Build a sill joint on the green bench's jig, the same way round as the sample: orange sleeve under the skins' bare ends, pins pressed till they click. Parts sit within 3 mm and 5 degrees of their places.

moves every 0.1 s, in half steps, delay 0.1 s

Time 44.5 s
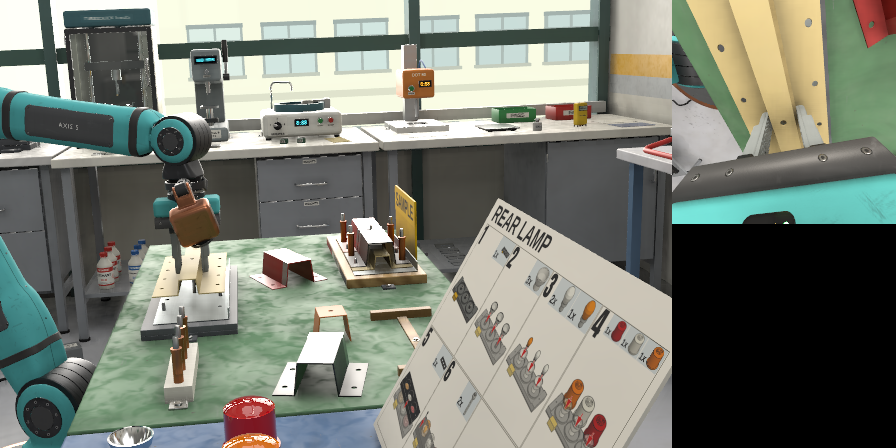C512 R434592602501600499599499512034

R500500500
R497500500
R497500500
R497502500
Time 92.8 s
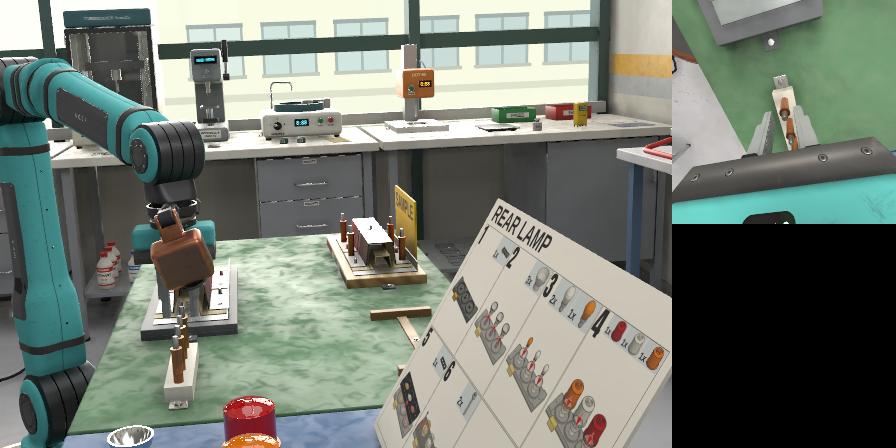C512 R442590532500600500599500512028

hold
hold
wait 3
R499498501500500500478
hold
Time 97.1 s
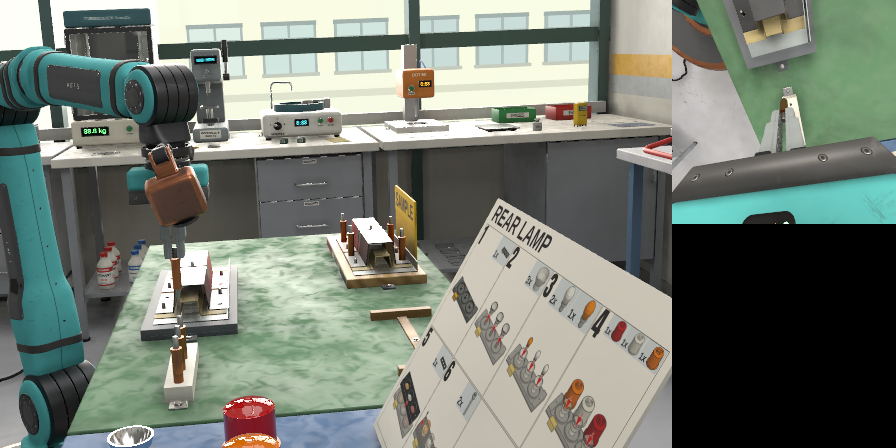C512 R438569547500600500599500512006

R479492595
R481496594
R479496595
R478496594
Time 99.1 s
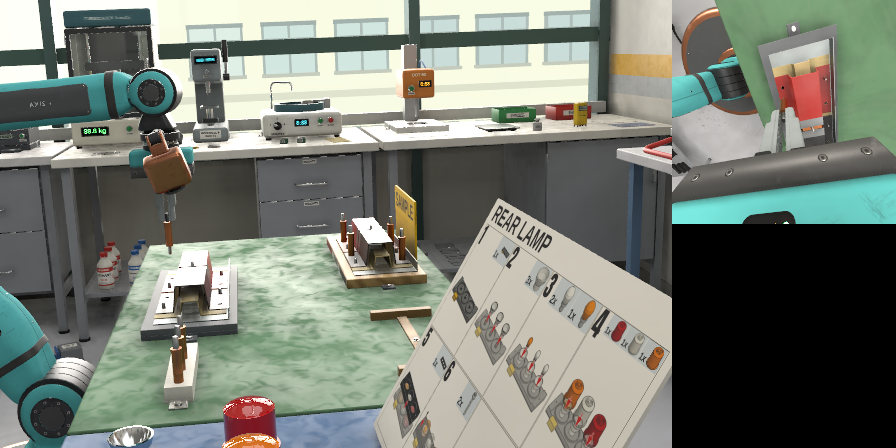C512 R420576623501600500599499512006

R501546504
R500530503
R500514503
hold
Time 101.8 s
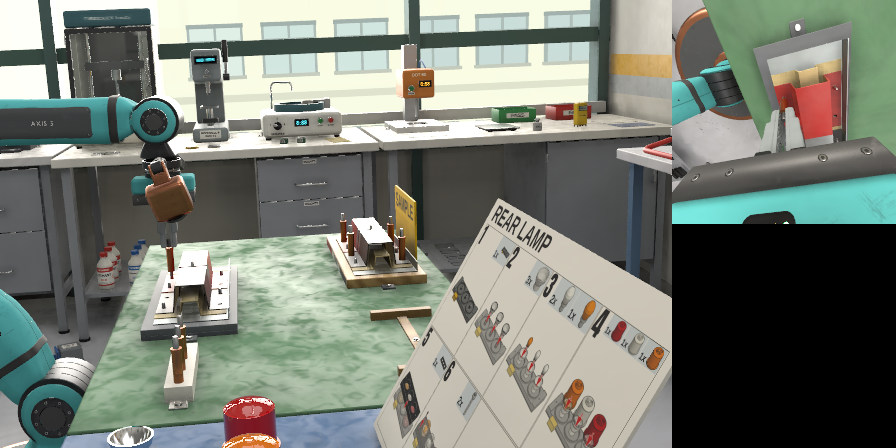C512 R420586624501600500599499512006

R499504501
R499506501
R500506500
R500508500
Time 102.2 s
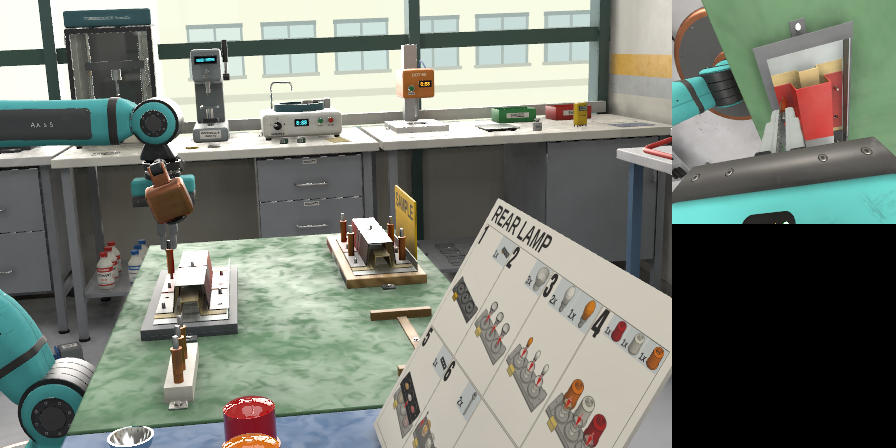C512 R420587624501600500599499512006

R499508501
R500508503
R500508503
R499508501
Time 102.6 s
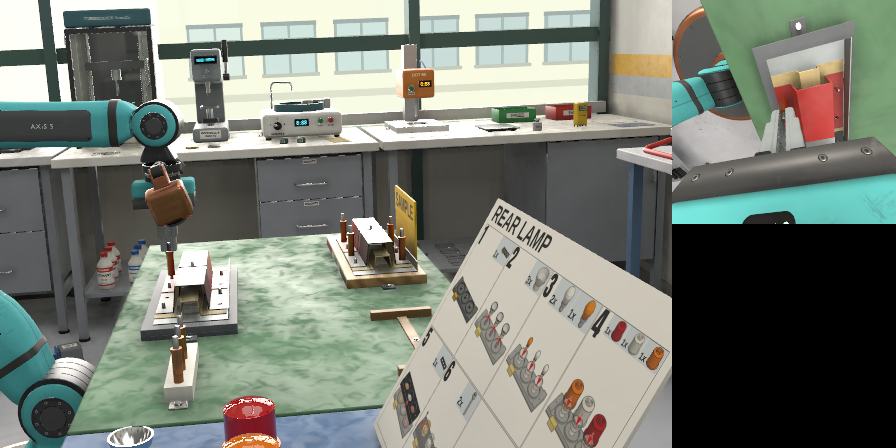C512 R420588624501600500599499512006

R499508501
R500498500500500500500
hold
hold
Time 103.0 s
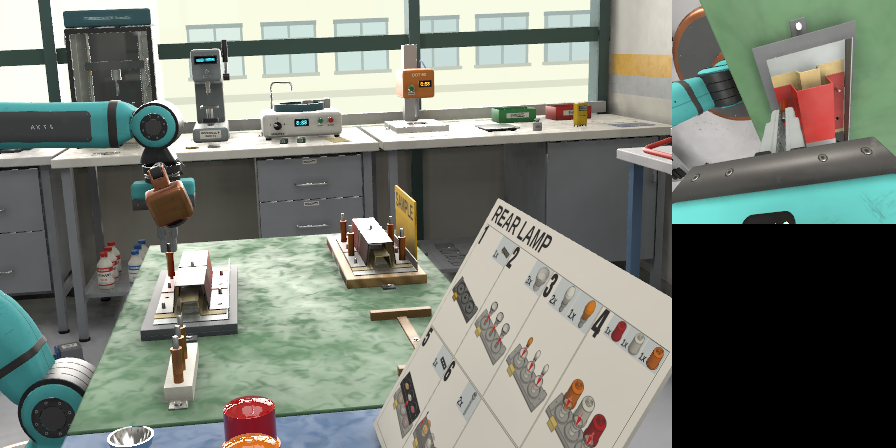C512 R420588624501600500599499512006

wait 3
R499498501
R499500501
R500502500
hold
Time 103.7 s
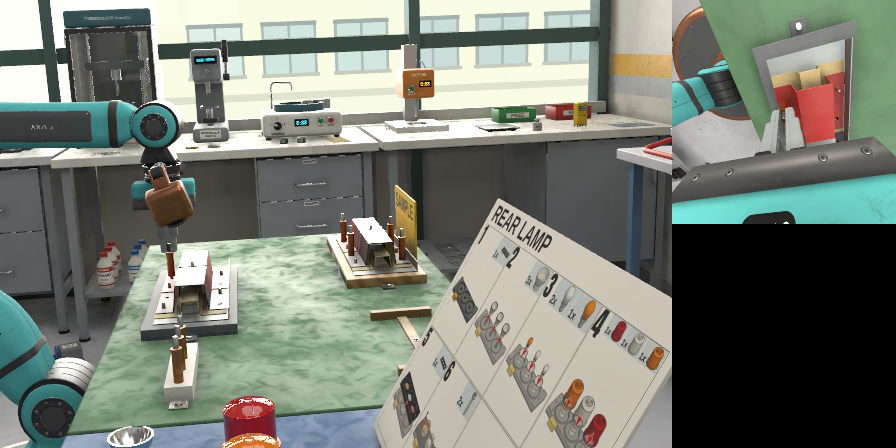C512 R420588624501600500599499512006

R500504500
R500506500
R500508500
hold
R501508501
R501510501
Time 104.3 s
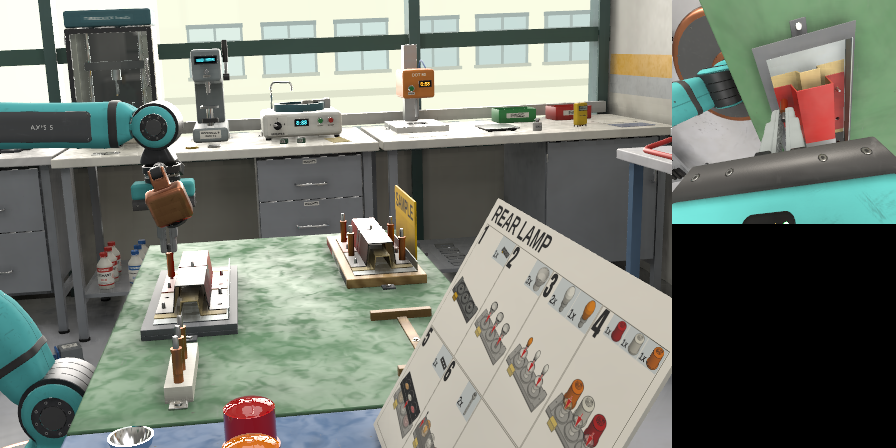C512 R420588624501600500599499512006

R501512501
hold
R500512500
R499510501
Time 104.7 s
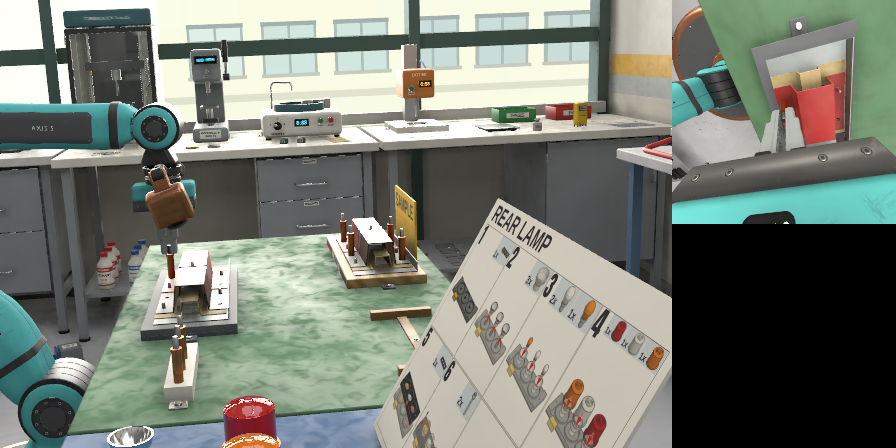C512 R420589624501600500599499512006

R500512503
hold
R501510501
hold
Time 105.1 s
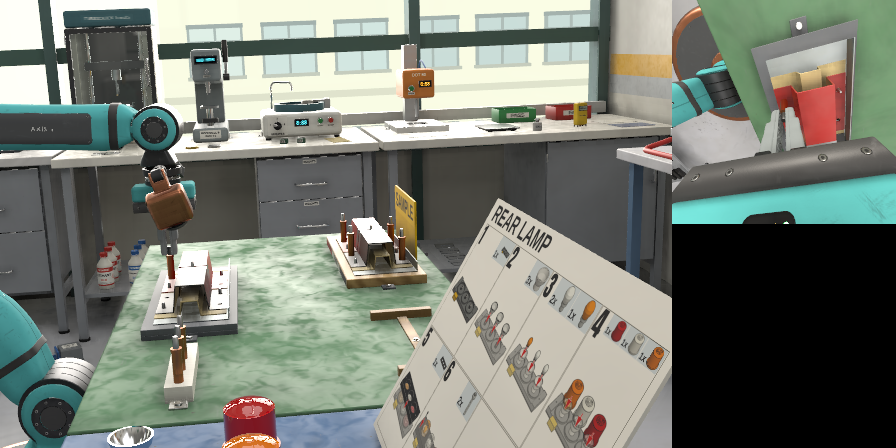C512 R420589624501600500599499512006

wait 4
R500508500
R500504500
R500500500
R500498500
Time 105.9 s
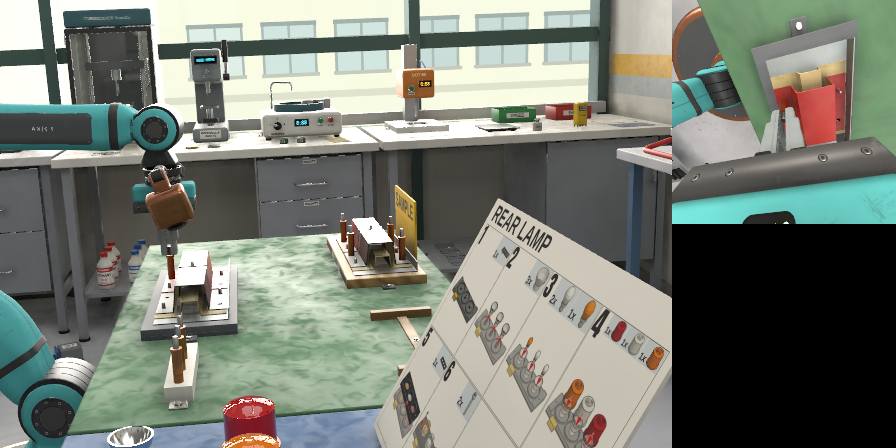C512 R420589624501600500599499512006

R500496500
R500492500
hold
hold
hold
hold
hold
hold
hold
R500498500
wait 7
R500498500500500500515
hold
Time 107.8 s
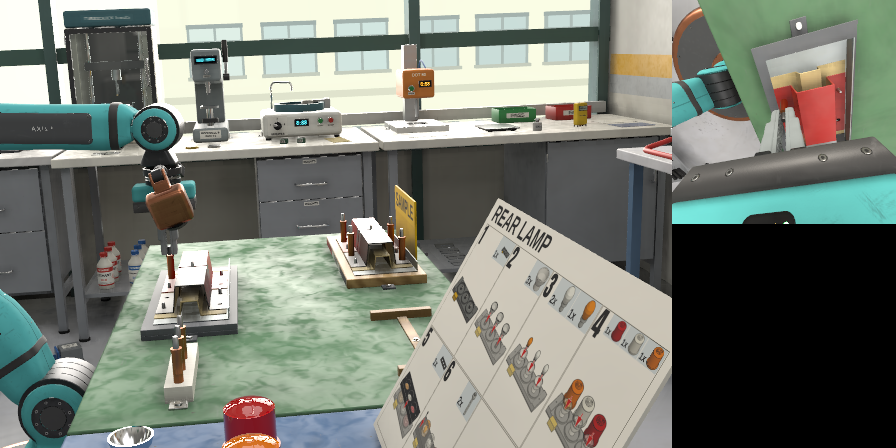C512 R420589624501600500599499512006

hold
hold
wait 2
R500492500
R499480501
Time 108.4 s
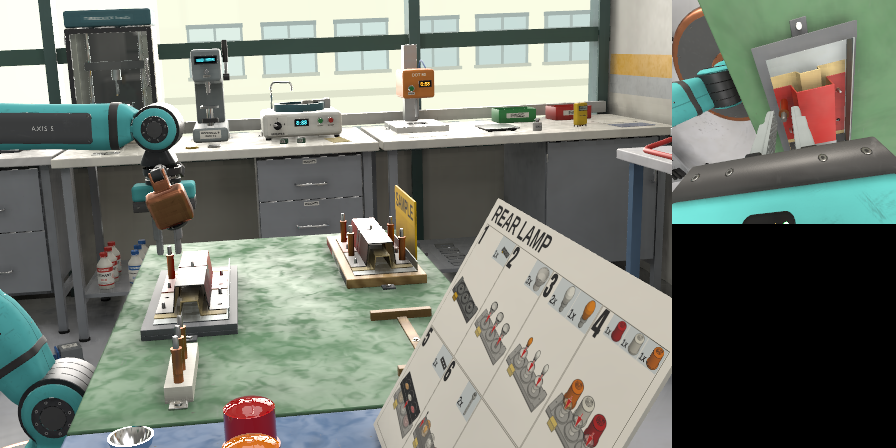C512 R420589624501600500599499512021

R499464501
R500454497500500500504
R505454473
R513460447500500500497
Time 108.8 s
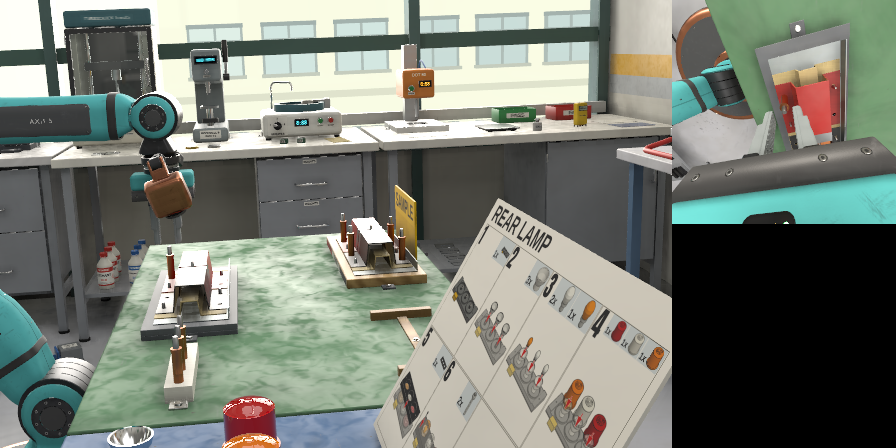C512 R420582622501600500599499512025

R517476424
R519488412
R518498404
R517502403
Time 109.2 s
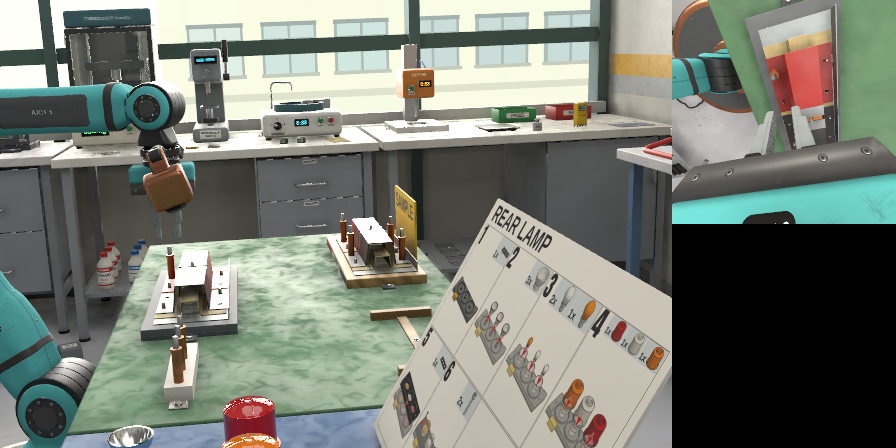C512 R423579608501600501599499512022

R517504403
R519504403497500503505
R522504403
R525502403
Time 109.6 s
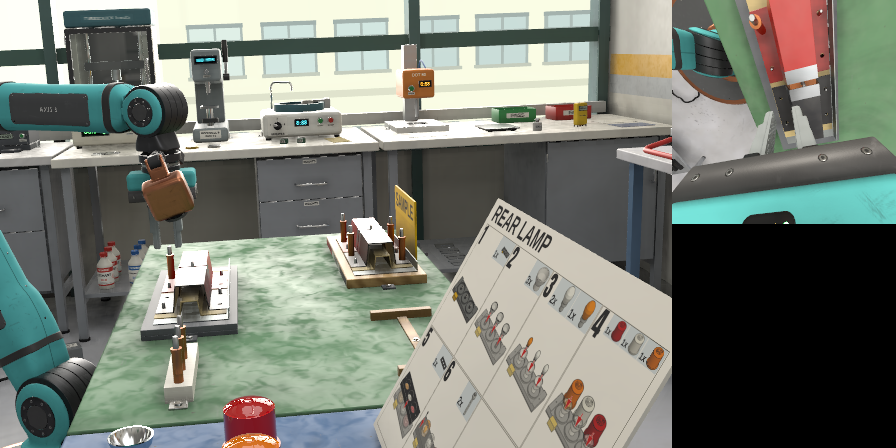C512 R427579591500600501599500512027

R524500405497500500497
R524500405
R522500403
R522500400
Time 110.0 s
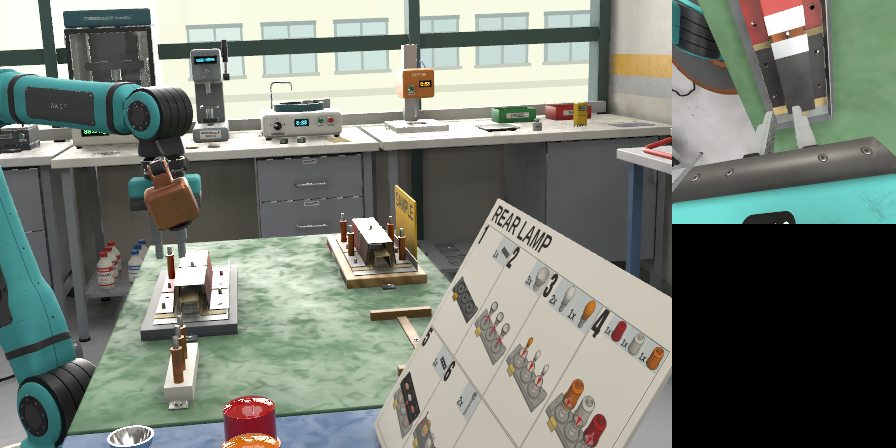C512 R431579575500600501599499511024

R521500399
R521502399
R521502399500500500504
R521500402
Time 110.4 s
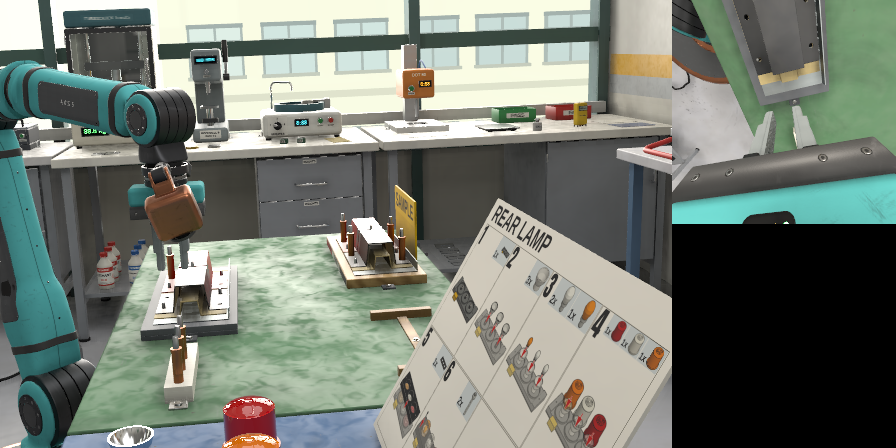C512 R435580557500600501599499511028

R522498400499500501497
R521496399497500500500
R521496399
R521496402
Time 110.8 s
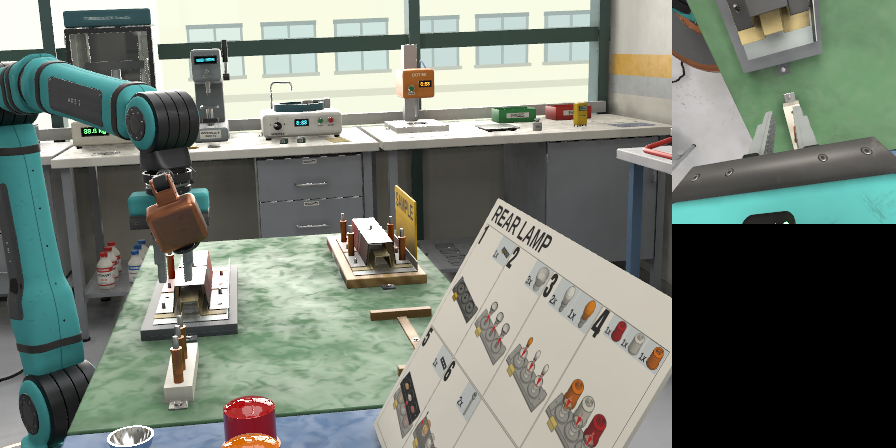C512 R440579539500600501599500511025

R519504409
R516516414
R509534440
R504544466
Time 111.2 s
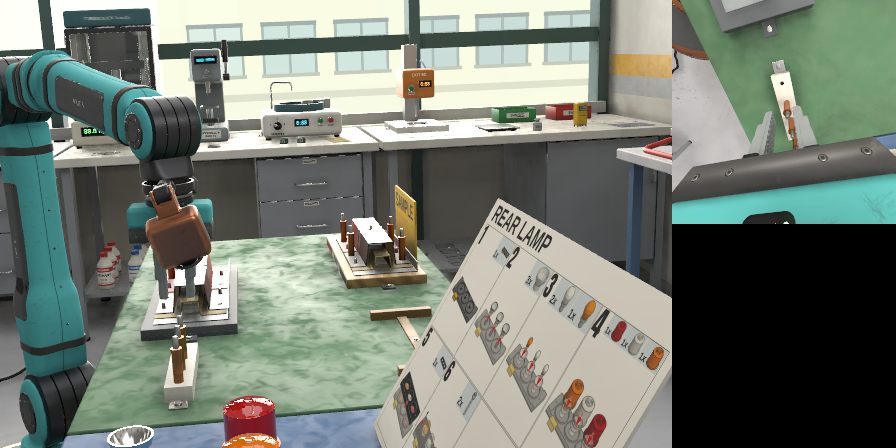C512 R443582524500600500599500511025

R499544490
R497532500
R497518503
hold
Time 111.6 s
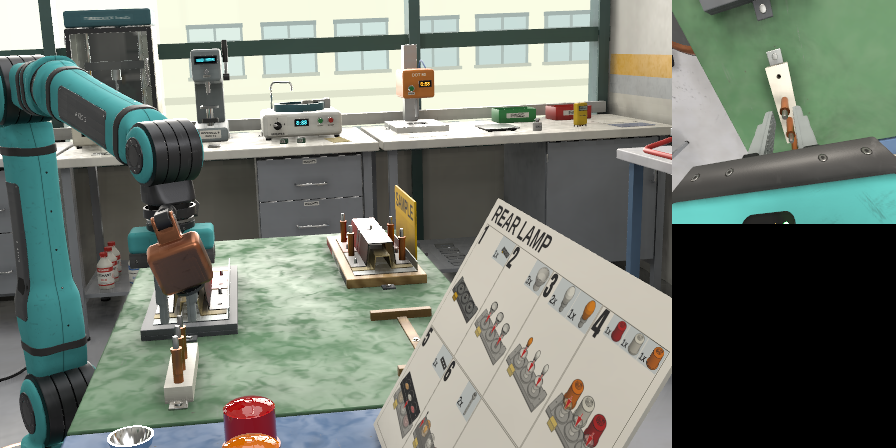C512 R443589522500600500599500511025

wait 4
R497496503
hold
hold
hold
R500498500
R500500500
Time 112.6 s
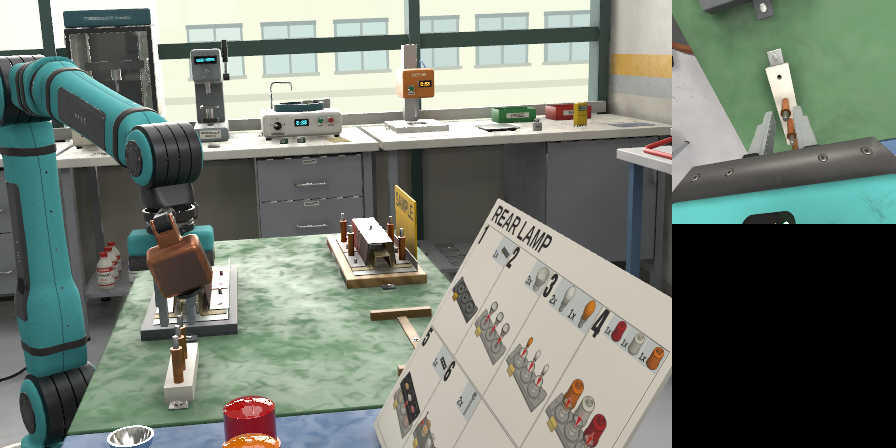C512 R443589522500600500599500511025

R501500499
R500500500
R500500500
R499500501500500500474
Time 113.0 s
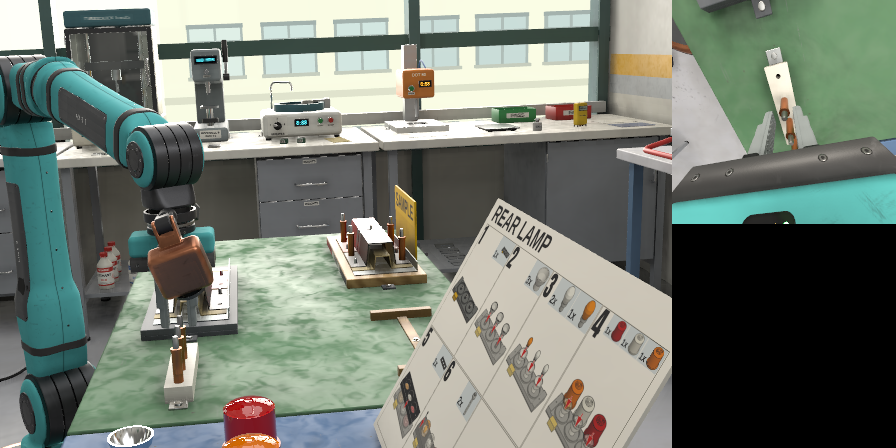C512 R443589522500600500599500511025

R499498501
hold
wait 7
R500492503
R500486503
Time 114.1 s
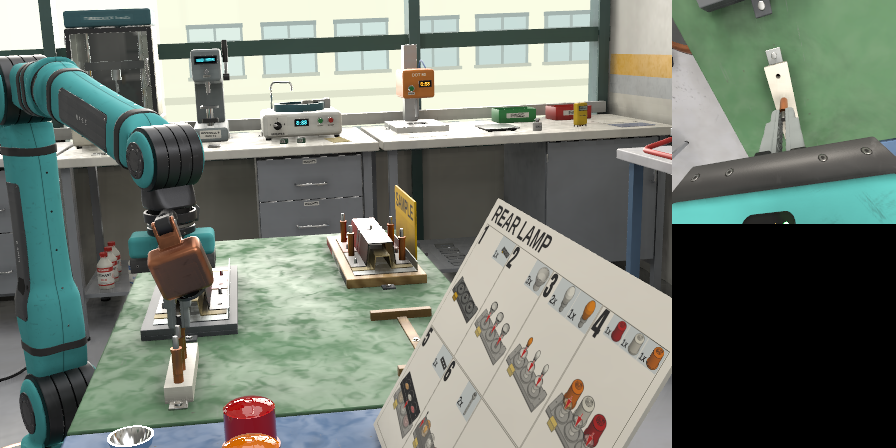C512 R443590522500600500599500511006

R500472503
R499458501
R497442503
R498430504
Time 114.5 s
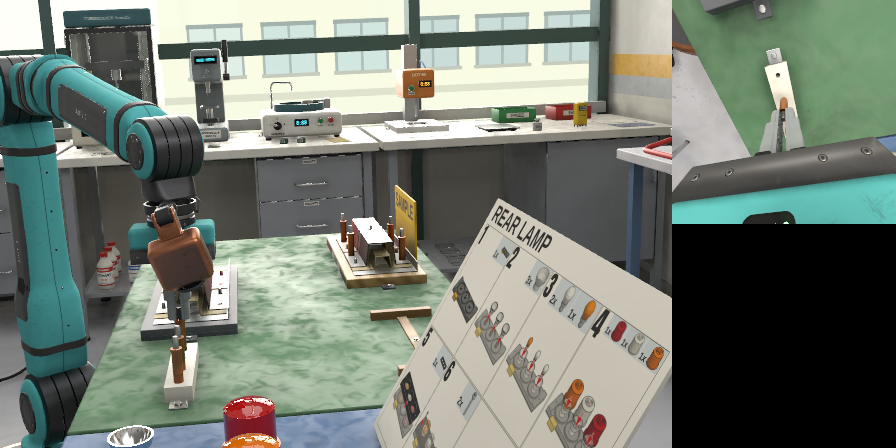C512 R443585522500600500599500511006

R497422506
R498422510
R498434527
R497450547
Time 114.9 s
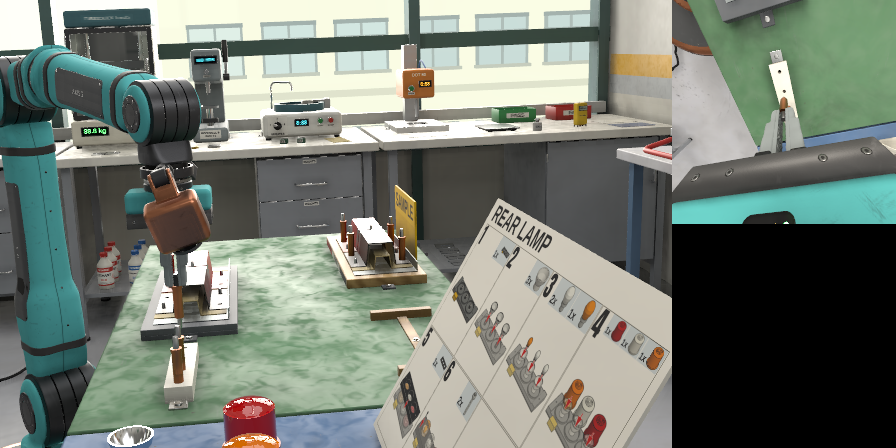C512 R443572523500600500599500511006

R496470566
R496484578
R498494581
R502498582
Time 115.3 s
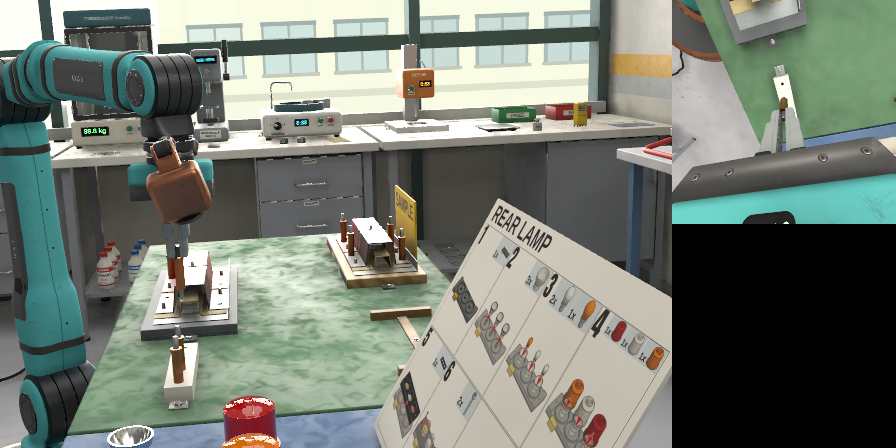C512 R443567534500600500599500511006

R502500582
R500498582
R500496582
R501494584
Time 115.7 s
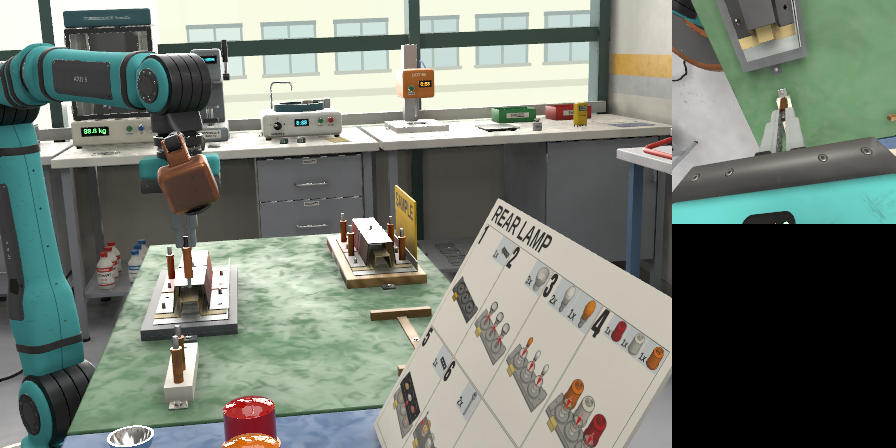C512 R443567548500600500599500511006

R501496584
R500496585
R501496584
R501496584
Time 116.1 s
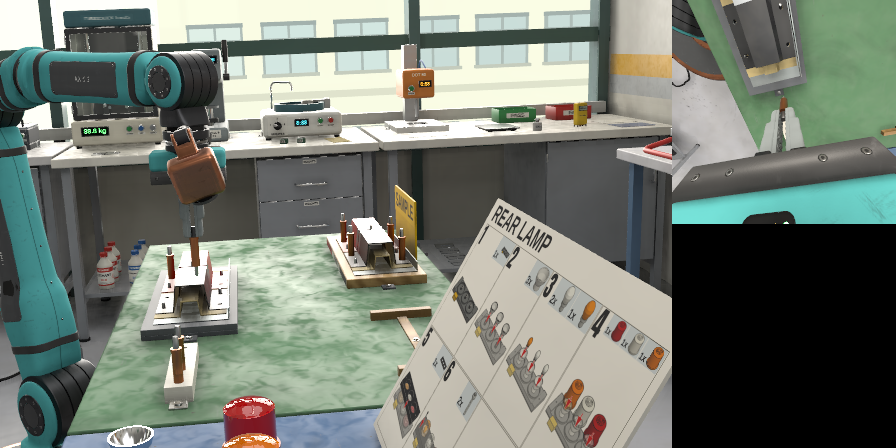C512 R443566563500600499599500511006

R501496581
R500498579
R500498579
R500498579
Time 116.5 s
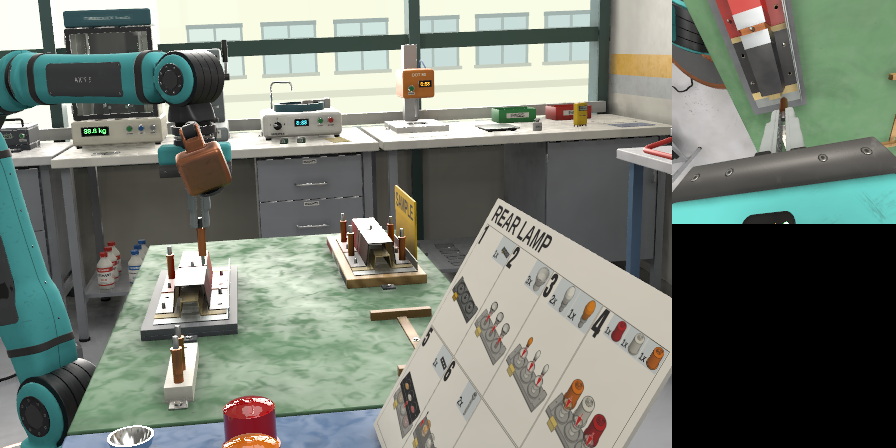C512 R444566578500600499599500511006

R500498582
R500500582
R500500582
R501500581
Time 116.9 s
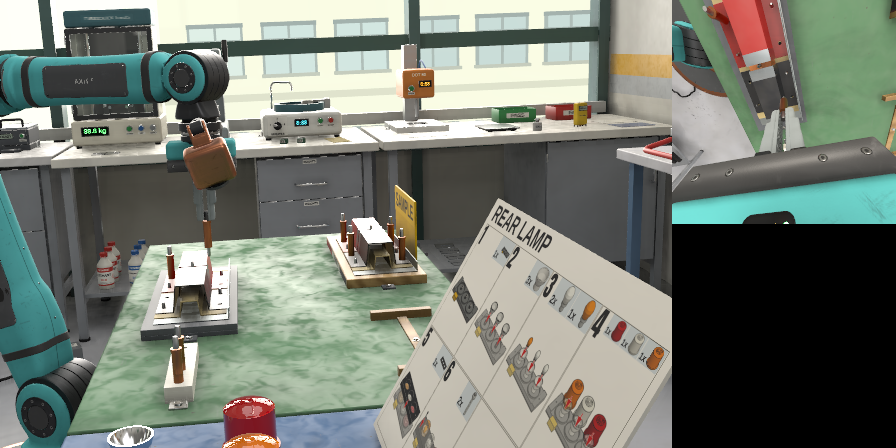C512 R444566592500600499599500511006

R500498579
R500498576
R499512569
R501532557
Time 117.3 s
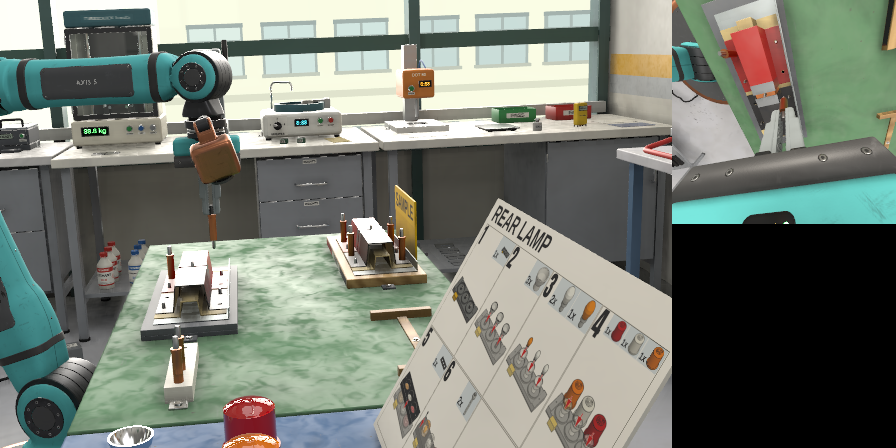C512 R444567606500600499599500511006

R501552537
R501562518
R500562506
R500552497
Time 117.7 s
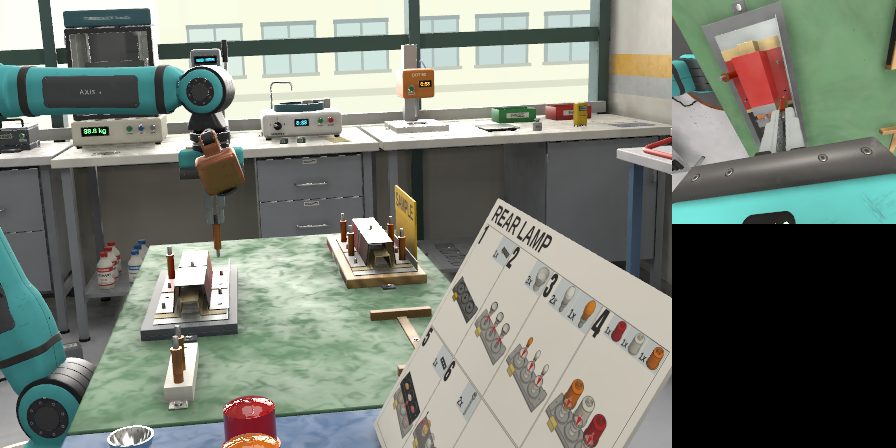C512 R444576612500600500599500511006

R500538497
R500524500
hold
hold
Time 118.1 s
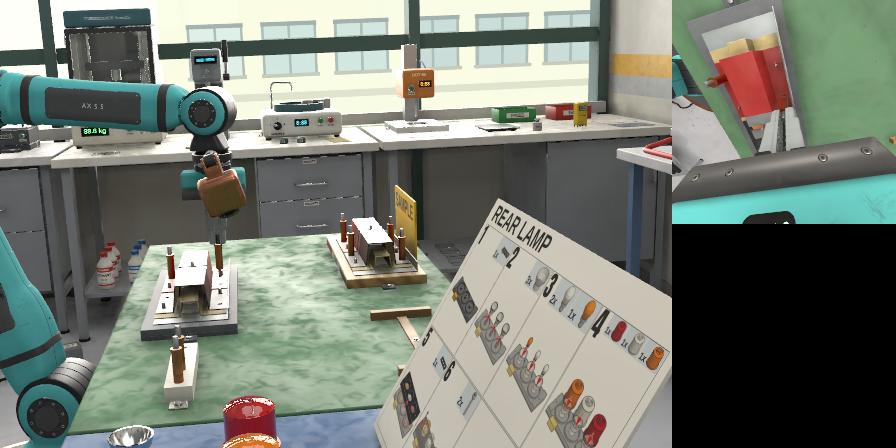C512 R445583612500600500599500511006

hold
R499498499
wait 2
R499500499
R499502499
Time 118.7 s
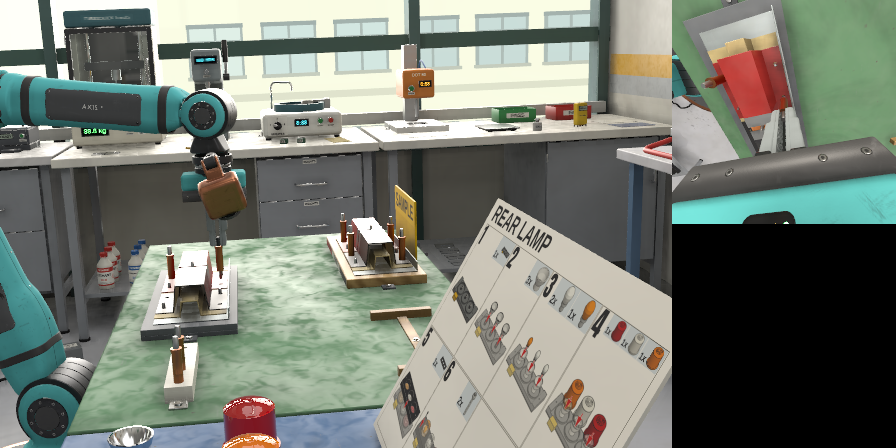C512 R445583612500600500599500511006

R499504496
R499506496
R499506499
R499506499
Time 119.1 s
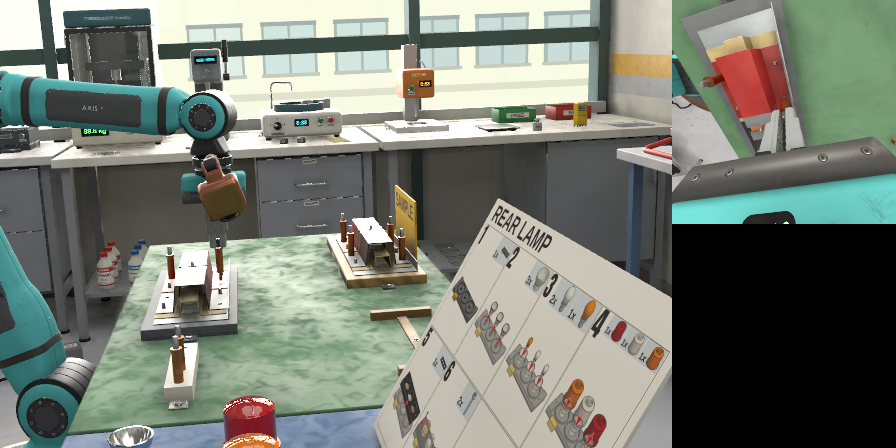C512 R445584611500600500599500511006

R499506499
R499506499
hold
R499502501
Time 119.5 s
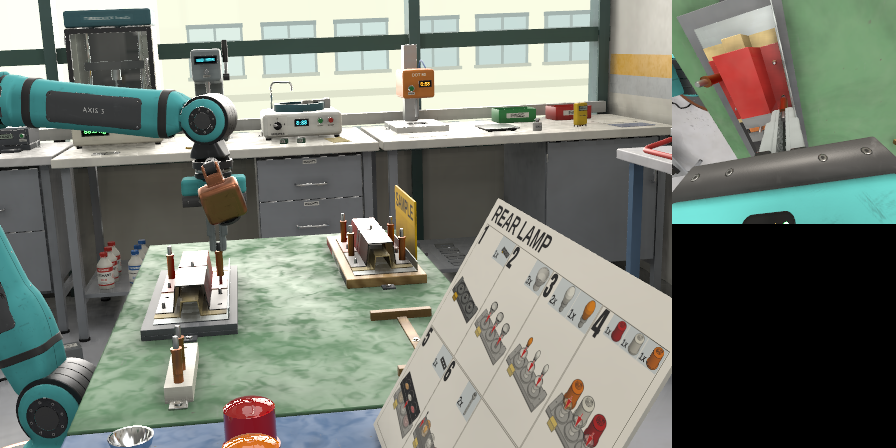C512 R445585611500600500599500511006

R499504501
R499504501
R497504500
R499504499
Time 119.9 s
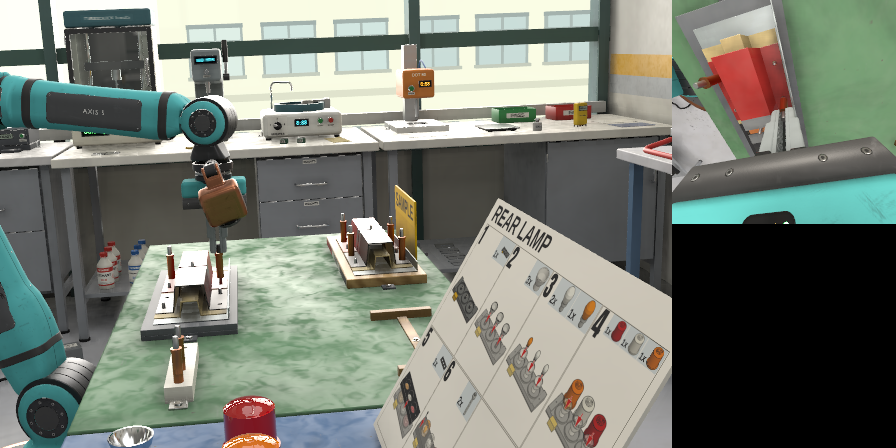C512 R445586611500600500599500511006

R499506499
R499506499
R497506500
R497506500
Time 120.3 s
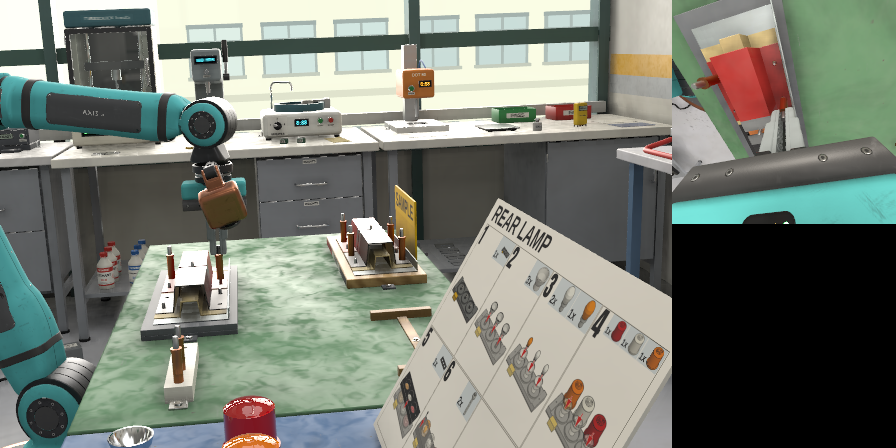C512 R445587611500600500599500511006

R497506500
R497506500
hold
hold
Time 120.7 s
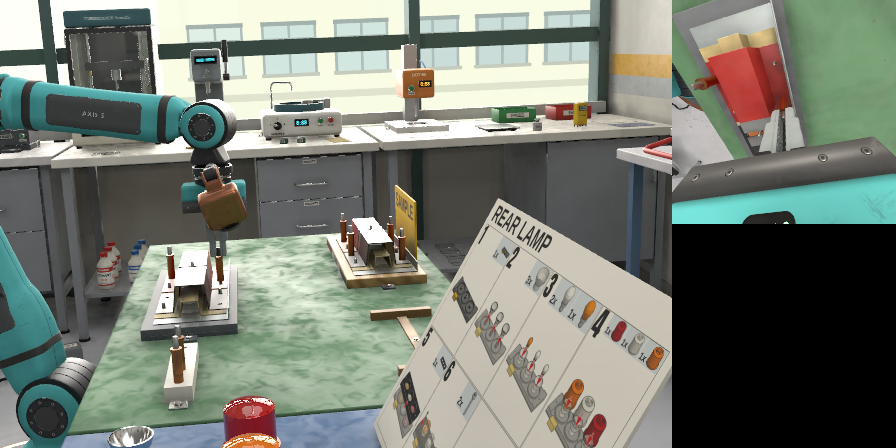C512 R444588611501600500599499511006

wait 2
R497504500
R497506500
R497508500
R499510501
R499510501
R499510501
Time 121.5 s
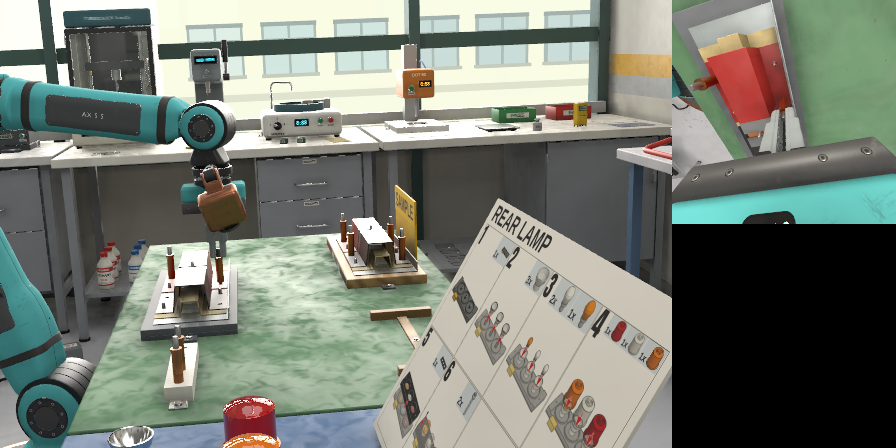C512 R444588611501600500599499511006

R500512500
R499512501
R497512500
R497510500
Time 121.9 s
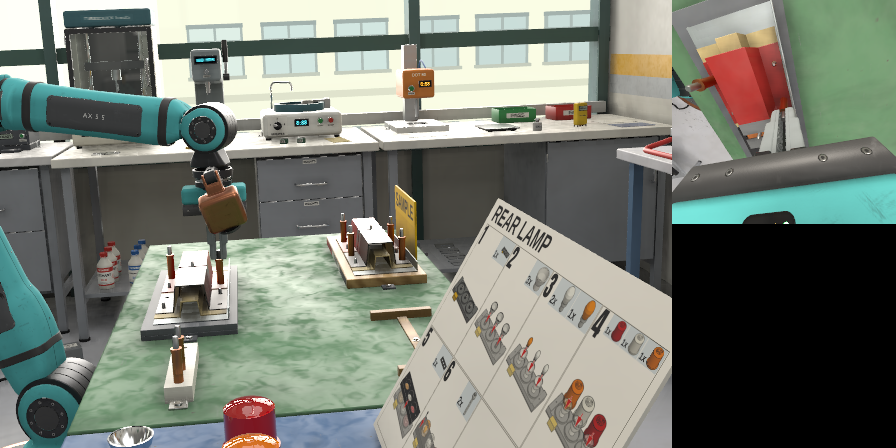C512 R444589611501600500599499511006

R497510500
R500510500
hold
hold
hold
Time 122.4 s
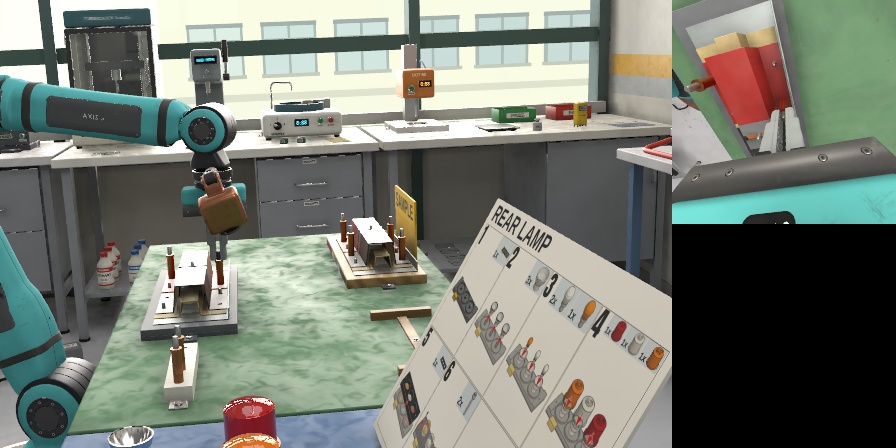C512 R445589611501600500599499511006

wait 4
R500506500
R500504500
R500502500
R497500500
hold
R497498500
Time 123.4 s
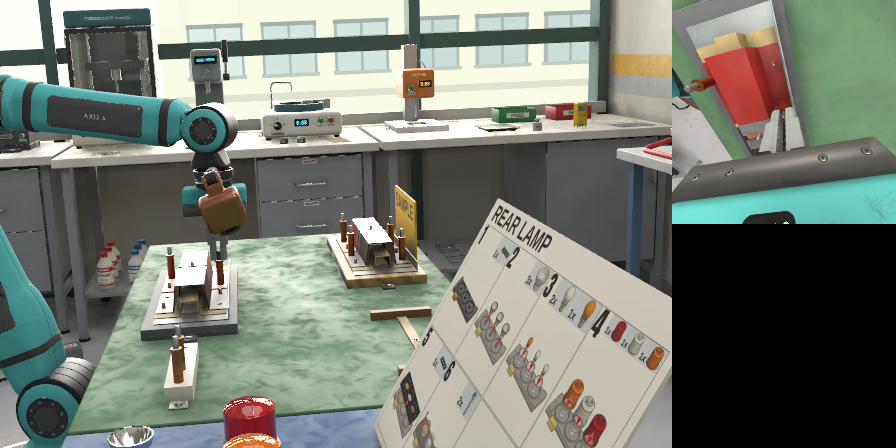C512 R445589611500600500599500511006

hold
hold
hold
hold
hold
R497496500
hold
R497494500
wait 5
R497498500
hold
hold
hold
R497498500500500500500
hold
hold
hold
R499498501500500500515
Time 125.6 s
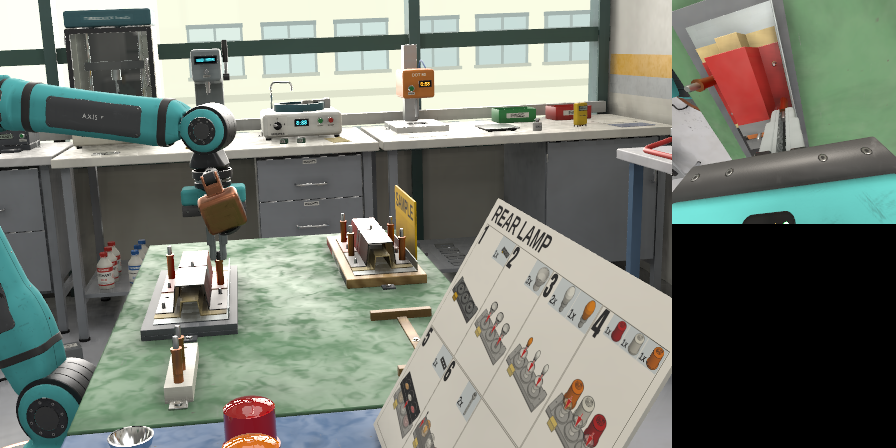C512 R444589611501600500599499511006

hold
hold
hold
hold
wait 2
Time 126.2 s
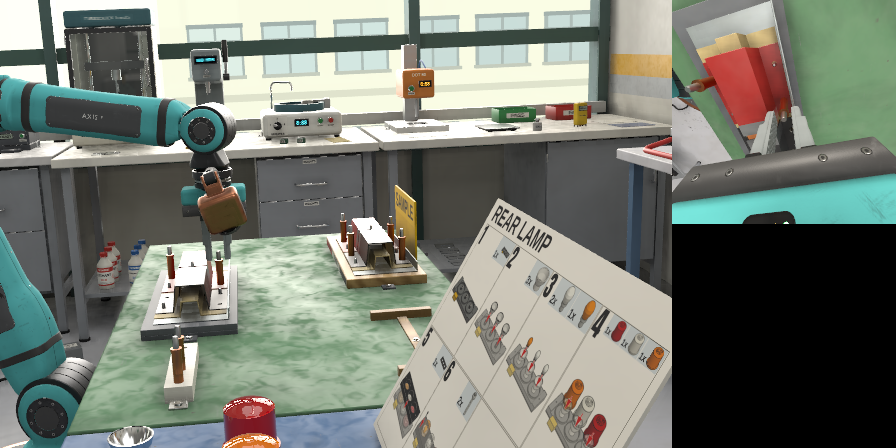C512 R444589611501600500599499511021

hold
R499500499
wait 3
R500490500
R500478500
R500464500
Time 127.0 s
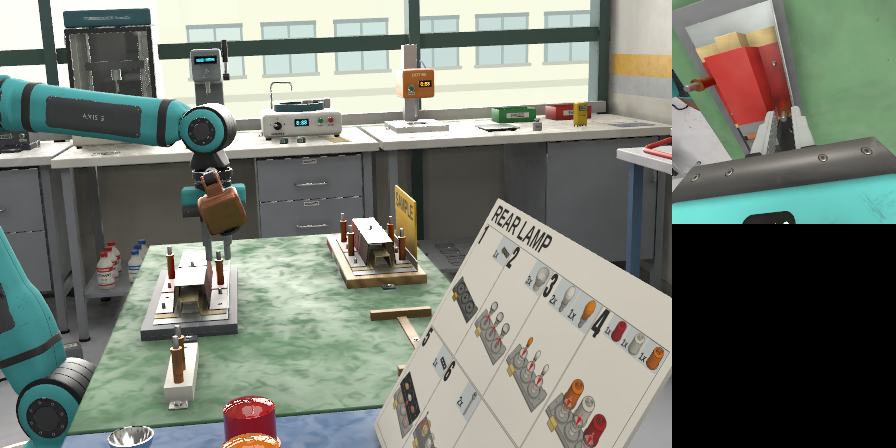C512 R445589611501600500599499511021

R499454496500500500504
R498452474
R499456449500500500497
R499470428
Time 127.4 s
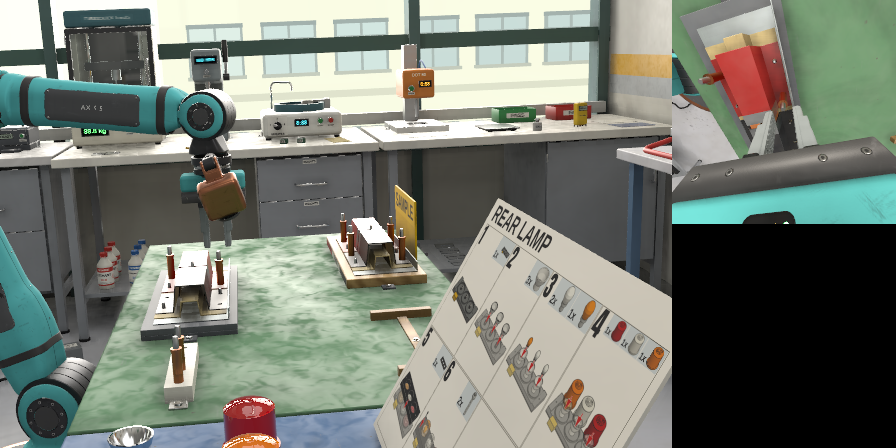C512 R445581608501600500599499511025

R498484415
R498496409499500501500
R497498405
R498498404
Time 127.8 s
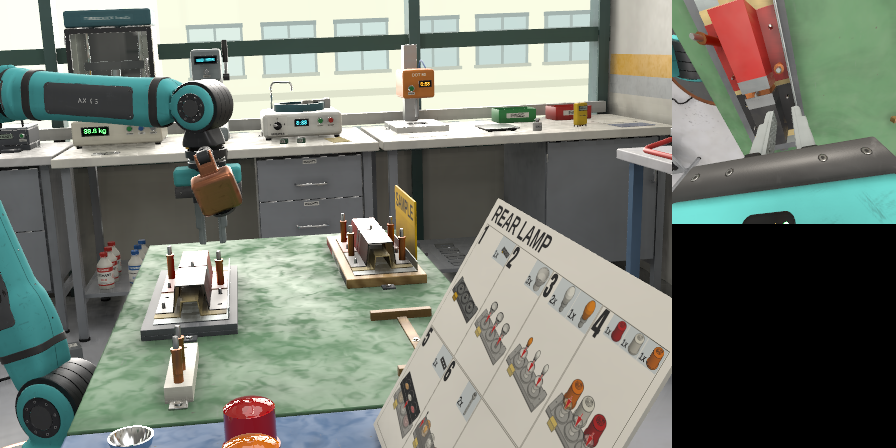C512 R445578594501600501599499511022

R497500402
R495502401499500501505
R493502401
R494500402497500500497
